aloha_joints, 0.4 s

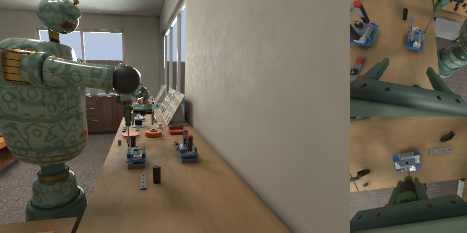R joints 89 8 -87 113 120 -117 -45, 339 30 1008, 5 0 -100, 14 -99 0, 29. L joints 44 71 -56 109 132 -69 -52, 397 242 940, 0 -71 -71, -100 0 0, 100. Torso joints 354. Base. Camera 455 -958 1216, 11 97 -20, 99 -11 1
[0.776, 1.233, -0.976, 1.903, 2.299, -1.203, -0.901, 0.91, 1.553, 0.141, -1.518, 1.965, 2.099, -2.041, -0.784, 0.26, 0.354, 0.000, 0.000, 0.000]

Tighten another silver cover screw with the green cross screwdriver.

[0.778, 1.234, -0.976, 1.904, 2.299, -1.203, -0.900, 0.91, 1.388, 0.185, -1.370, 2.005, 2.123, -2.228, -1.578, 0.00, 0.354, 0.000, 0.000, 0.000]
